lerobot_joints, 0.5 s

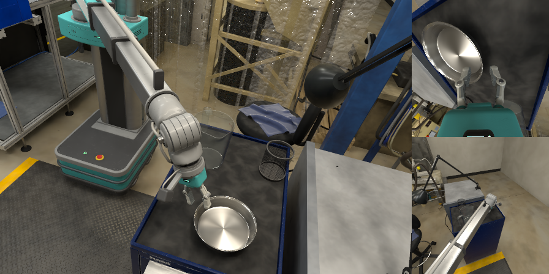R joints -44 289 289 11 -74 55, 831 793 59, 7 33 -94, -21 -92 -34, 35. Torso joints 653. Camera 1250 860 609, -76 -14 -63, -27 95 12
{"j1.pos": -43.5, "j2.pos": 288.8, "j3.pos": 288.9, "j4.pos": 11.3, "j5.pos": -73.7, "j6.pos": 54.8, "grip.pos": 50, "t1.pos": 653.1}

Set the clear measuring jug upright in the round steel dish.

{"j1.pos": -43.5, "j2.pos": 288.5, "j3.pos": 288.5, "j4.pos": 11.3, "j5.pos": -73.7, "j6.pos": 54.8, "grip.pos": 50, "t1.pos": 628.5}
